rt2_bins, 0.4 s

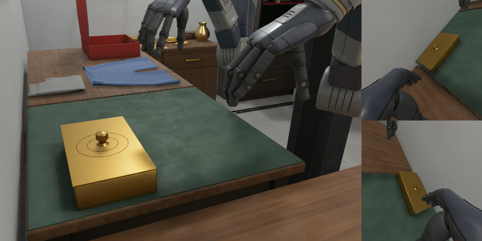R 457 -24 203, 12 -3 -99, 83 54 8, 96, tips 15 -12 123, 21 105 124, 3 106 126, -13 107 122, -28 105 102. L 453 307 192, 0 0 -100, -91 41 0, 96, tips 15 12 123, 21 -106 124, 4 -106 125, -12 -107 121, -28 -103 103. Base. Camera 804 659 359, -45 -80 -41, -88 48 1

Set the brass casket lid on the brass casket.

1 128 128 128 128 128 128 0 128 128 128 128 128 128 128 128 128 128 128 128 128 128 128 128 128 128 128 128 128 1 128 128 128 128 128 128 128 128 128 128 128 128 128 128 128 128 128 128
